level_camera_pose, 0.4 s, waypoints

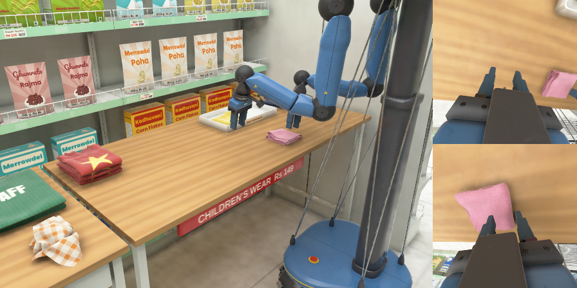R 353 598 1595, -15 98 -13, 73 19 66, 46. L 82 521 1412, -10 98 20, 71 -7 70, 40. Base. Camera 1454, -1 40 92, 100 1 0
R588650649485598487573519566046 L521630603490598520571493570040 B500500500

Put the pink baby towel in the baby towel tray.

R588657649485598487573520566046
